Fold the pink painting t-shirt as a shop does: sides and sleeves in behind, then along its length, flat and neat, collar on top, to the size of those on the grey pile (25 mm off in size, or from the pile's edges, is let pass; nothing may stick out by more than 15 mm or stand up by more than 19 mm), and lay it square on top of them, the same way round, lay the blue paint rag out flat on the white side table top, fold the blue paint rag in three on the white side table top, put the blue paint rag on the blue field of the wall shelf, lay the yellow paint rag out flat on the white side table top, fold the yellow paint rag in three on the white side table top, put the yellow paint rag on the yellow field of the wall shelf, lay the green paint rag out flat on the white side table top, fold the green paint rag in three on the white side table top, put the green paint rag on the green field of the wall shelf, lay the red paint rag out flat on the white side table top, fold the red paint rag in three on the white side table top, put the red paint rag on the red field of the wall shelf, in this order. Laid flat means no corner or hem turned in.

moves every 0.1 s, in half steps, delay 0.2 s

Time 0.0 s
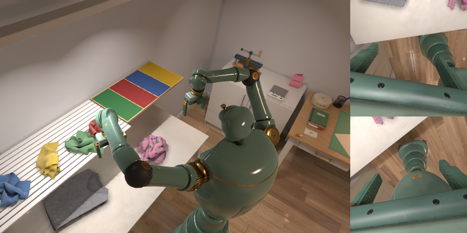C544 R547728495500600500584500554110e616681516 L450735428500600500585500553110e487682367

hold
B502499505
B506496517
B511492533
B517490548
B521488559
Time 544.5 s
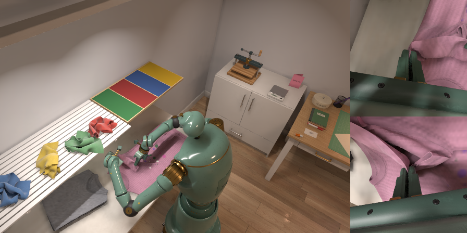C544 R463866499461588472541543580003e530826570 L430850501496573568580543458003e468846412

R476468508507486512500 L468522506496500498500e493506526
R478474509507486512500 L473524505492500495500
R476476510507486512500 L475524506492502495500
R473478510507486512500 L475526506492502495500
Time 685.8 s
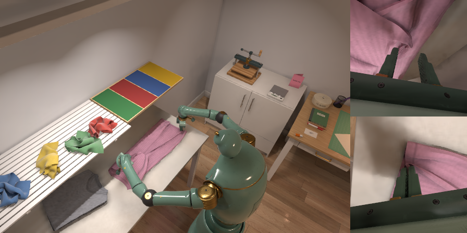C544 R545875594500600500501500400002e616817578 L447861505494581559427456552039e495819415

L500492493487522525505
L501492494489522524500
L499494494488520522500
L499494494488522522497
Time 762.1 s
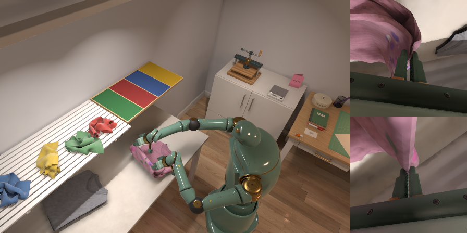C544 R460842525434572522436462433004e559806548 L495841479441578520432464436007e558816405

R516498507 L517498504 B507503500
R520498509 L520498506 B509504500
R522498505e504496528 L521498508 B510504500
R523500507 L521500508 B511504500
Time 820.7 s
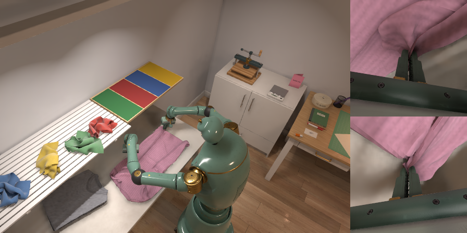C544 R511875595476597505409479464004e596825600 L453871521494599510400494493004e477817446

L502492496
R502498499
hold
hold
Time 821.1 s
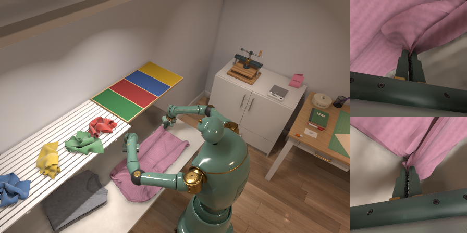C544 R512872595476597505409479464004e597824601 L453869520494599510400495493004e476816444

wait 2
R504498500 L504494488502502499500
R506498499 L510488478503506498500
R507496496 L515482467505510497500
R510496496 L517478459506514494500
R510496496503500501500 L518476453507516493500
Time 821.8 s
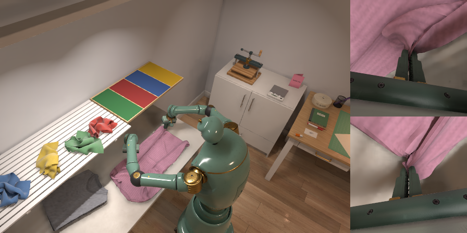C544 R512872595476597505409479464004e598824601 L454868517495599512400495495004e476816441

R510498496 L521478451504516491500
R511498498502504496500 L524486452495516484500
R511498498501506494500 L527492453486514481500
R510500496501508494500 L530498453481514477500
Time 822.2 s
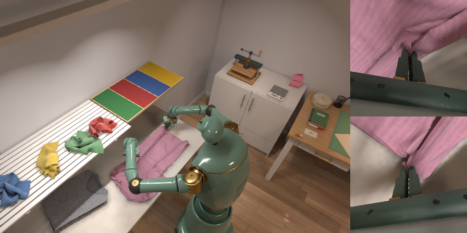C544 R514872594476597506409479464004e599823602 L458863508501599516400500506004e475815429

R511502498503508493500 L529502451481514477500
R511502498503508493500 L530508453482512478500
R511502498501506494500 L529512456484510482500
R511504498 L530520458489506490500
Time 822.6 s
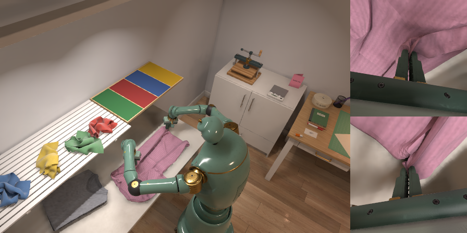C544 R517872594481598509406484470004e598822602 L465863496519598502403518516004e475813425

R512504500 L528524459
R511504498 L524522466499502498500
R509504499 L517516478
L507510489
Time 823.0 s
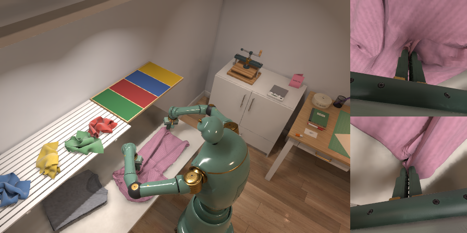C544 R519873594483598509405486471004e600822602 L471868488525597496405525518004e476814419

hold
hold
hold
L502498499
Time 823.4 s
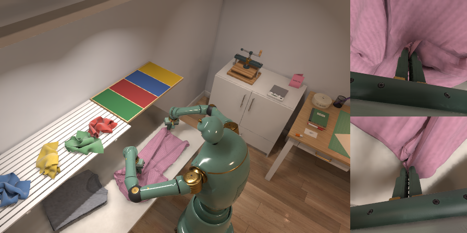C544 R519874593483598509405486471004e600823602 L472869486526597495405526518004e476815418

hold
L498498501502498503500
R500494500503500501500 L495494503504496507500
R499490498 L494492509506494513500
R497486499504498502500 L494490513510490520500
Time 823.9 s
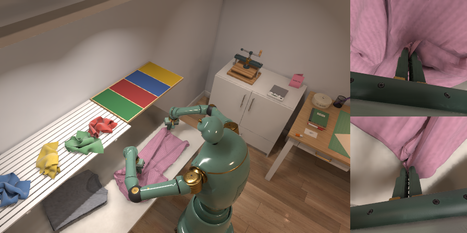C544 R519874593482598509405486471004e600822602 L472869486524597497405524518004e476815417

R496484498507498503500 L493488516513488525500e503492482
R496482498507498503500 L493486516514488527500
R496484498505498504500 L492486514514488527500
R498484497504498502500 L492486514514486527500
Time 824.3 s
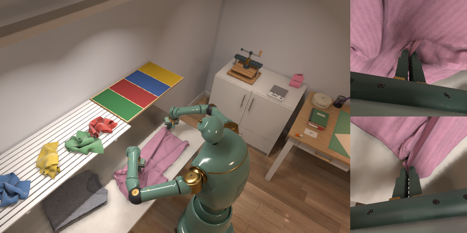C544 R518871593481597513406485470004e600821603 L471867489509599506401508512004e477814413

R498484497504498502500 L491484515513486525500
R495484496505498504500 L491482515513488525500
R496482498505498504500 L492482517514488527500
R496482498504498502500 L492482517514488527500
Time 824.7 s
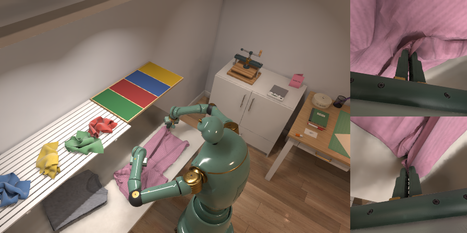C544 R518868593478597515407484468004e600820603 L469865492491599515400491503004e478814411

R496486498504498502500 L493484511511488521500
R498490497504498502500 L495490508508490516500
R501494497 L496494505505496511500
R502496499 L499496503503498505500
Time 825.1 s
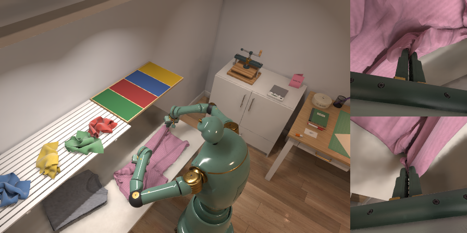C544 R517864592476595517408483466004e599819603 L467861495472593522404473492004e478814411

R500498500
hold
hold
hold
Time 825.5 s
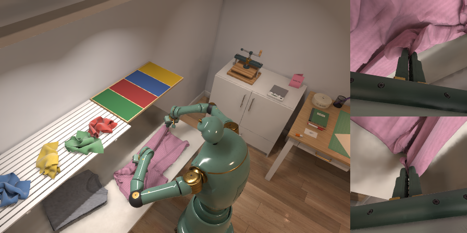C544 R516864592475595518408483465004e599819603 L467860496467591524406469489004e478815411

hold
L501500497
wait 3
B501500500
B504500500
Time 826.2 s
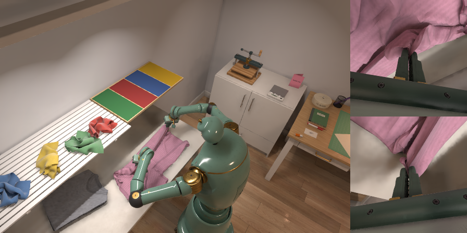C544 R516864592475595518408483465004e599819603 L467861496467591524406469489004e478815410

B508500500
L498500501 B512500500
B515500500
B518500500
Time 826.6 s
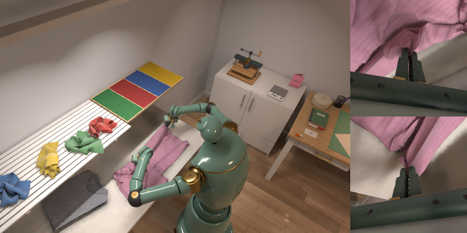C544 R514864594475595518408482465004e596819605 L464861498467591524406469489004e475815412

B520500500
B521500500
B520500500
B518500500
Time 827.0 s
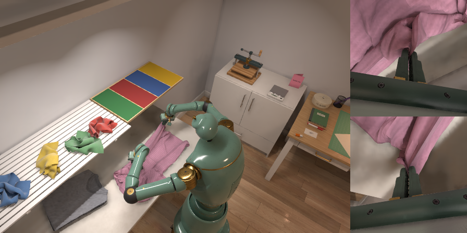C544 R508864598475595518408483465004e591819608 L458861502467591524406469489004e470815416

B516500500
B513500500
B509500500
B505500500
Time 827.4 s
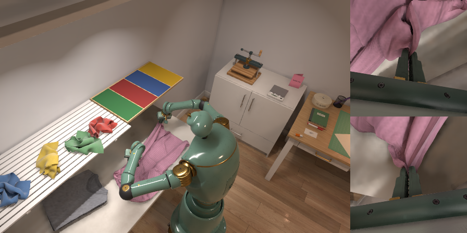C544 R501864602475595518408483465004e585819613 L452861506467591524406469489004e464815420

hold
hold
hold
hold
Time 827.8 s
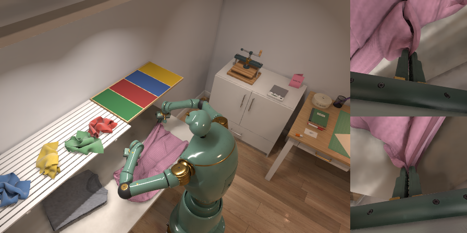C544 R500864603475595518408483465004e583819614 L450861507467591524406469489004e461815422

hold
R497498502504498502500 L490496506501498502500
R490496506507494503500 L477494517505496504500
R483496511509488506500 L464490529509496506500
R476494515512486509500 L454488536510494508500
R476494518515486509500 L448488537511492510500
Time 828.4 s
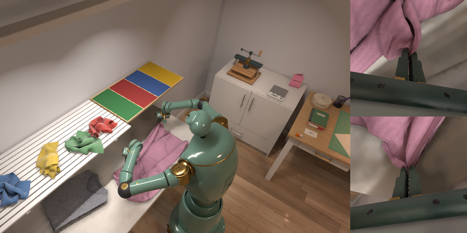C544 R498863604473594520409482462004e582819614 L447860510465590525406468487004e461815423

R475496516516484511500 L446490538511492510500
R476500515512484509500 L448498537511494510500
R481504514510486505500 L449506536510494508500
R482508513510486501500 L450514533508494505500
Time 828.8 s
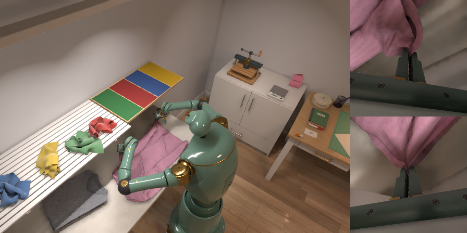C544 R493863608464589526416481449004e582821614 L435858518459586529409463479004e460817429

R481510512509486499500 L451520531508494505500
R481514512507488500500 L451524528508494505500
R484516512507488500500 L451526528508494505500
R482518513508488497500 L452528530508494505500
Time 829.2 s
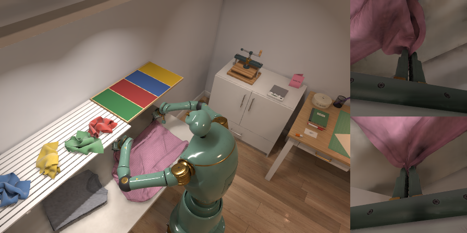C544 R488865611460587528422484439004e580823612 L423863526454583532412462472004e460821437

R481522514508488497500 L454530529508496505500
R481526514506490499500 L455534526505498504500
R481526514503490498500 L458536524503500505500
R484520512503492498500 L468530517
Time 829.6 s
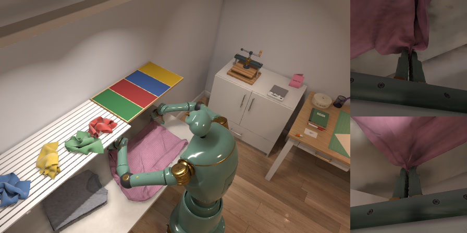C544 R483871614460587529428489432004e577825611 L412870533451580535413461468004e461825445

R490514506504494500500 L479520511502500503500
R495508503 L492510505
L498502501
hold
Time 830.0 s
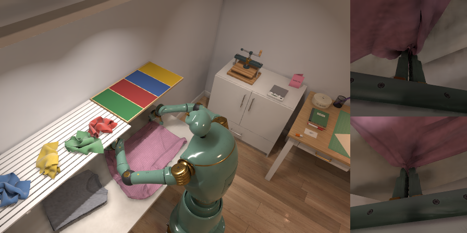C544 R480874616459586529431491428004e575827609 L407874536450579536414460468004e462827449

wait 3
R501498502500500500520 L499498498500500500520
R500496504500500500540 L496498498500500500540
R500496504 L494498499
R499492503 L496498498
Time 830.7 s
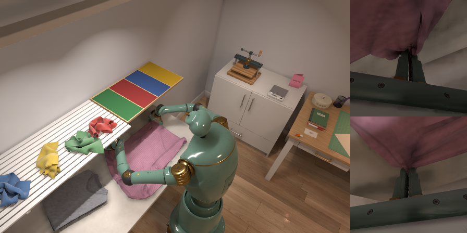C544 R480874616459586529431491428006e575827609 L407874536450579536414460468013e462827449

R501470502 L499476498
R503446498 L501452497502498499500
R514438482500504504500 L513448487508490497500
R527448464500508507500 L526466477513482494500
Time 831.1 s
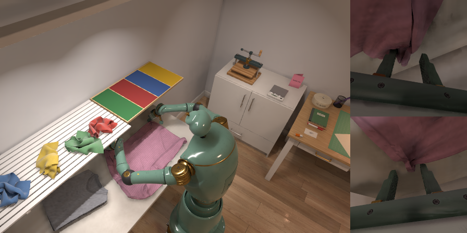C544 R480872617459587529431491428044e575826610 L406872535450579536414460468044e462825449

R533452458499510510500 L531476474515478490500
R532458464499510510500 L532480475515478490500
R520476478 L534480474515478490500
R506492491 L532478473515478490500
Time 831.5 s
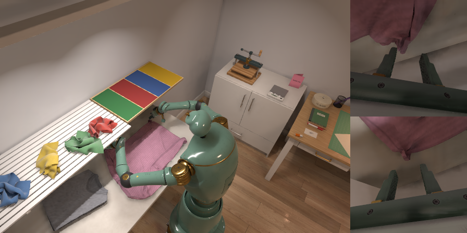C544 R486858610455584531427487432044e581821613 L411863531449578537418468453044e461823440

L532478473518478491500
L532480475516478492500
L521488485508486495500
hold
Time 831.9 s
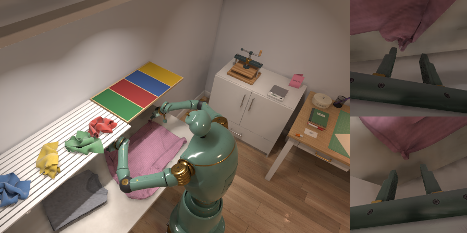C544 R487856608455583532427486434044e581820613 L417859526448577538424478439044e461823434

hold
hold
R502498499 L506498487501500497500
L513498471500498496503
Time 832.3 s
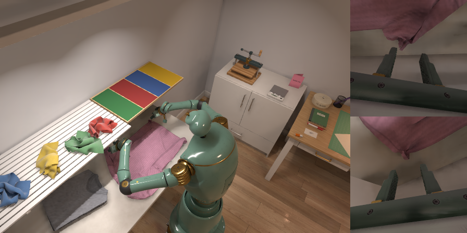C544 R488857608455583532427486434044e581820613 L420857524447576537428483433044e461823432

L519498455499496494500
L523498443499494491495
L526500439499494491500
L528500435499494491493
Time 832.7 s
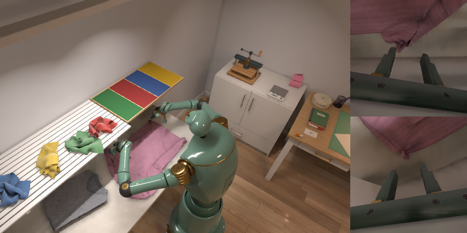C544 R488856608455583532427486434044e581820613 L423857516449578536428485432047e462821424

L529500437498494489500
L527498438498494489500
L527498438499494491500
L527500438499494491500
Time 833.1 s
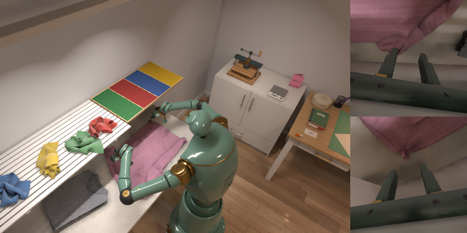C544 R488856608455583532427486434044e581820613 L428857504453581534431489429040e465819415

L527500438498494489500
L527500441498494489503
L520500452499494491500
L514502465
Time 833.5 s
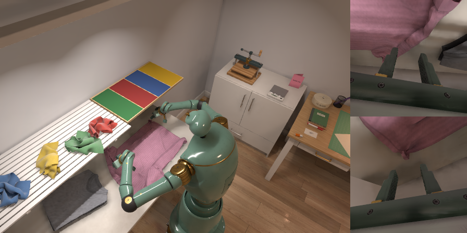C544 R488856608455583532427486434044e581820613 L434857489457585531434494425040e471813400

L507502484498498497496
L501500494499500498500
hold
hold
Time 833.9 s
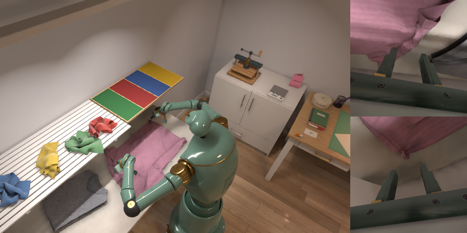C544 R488856608455583532427486434044e581820613 L437857484460587529435496424039e473811396

hold
hold
L502504499495498496503
L501512497492498491500
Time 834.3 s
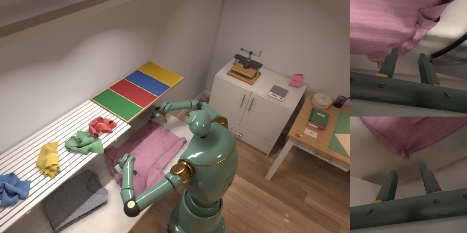C544 R488856608455583532427486434044e581820613 L436857483460587529435496424039e474811396

L499522498486496485495
L498528497483496480500
L498530497480496479500
L499528498480496479500
